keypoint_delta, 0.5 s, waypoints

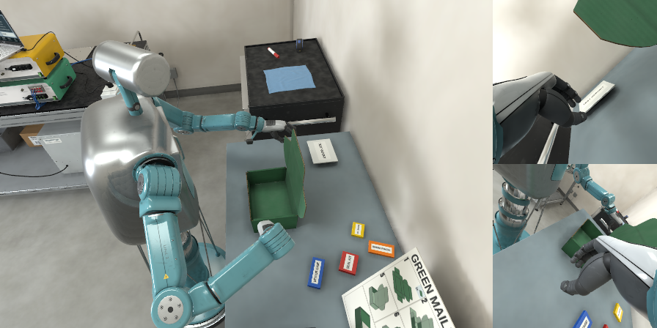R -18 870 509, 0 100 0, -13 0 99, 44, tips 15 18 124, 21 76 125, 4 76 125. L 103 905 1047, 56 83 0, -83 56 5, 23, tips 15 -28 124, 21 -65 126, 4 -66 126. Base. Camera 988, -7 70 71, 100 9 0

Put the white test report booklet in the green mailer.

R500500500499500504501500495t500500500i500500500m500500500 L560543472532483506530466514t500500500m500500500 B500500500
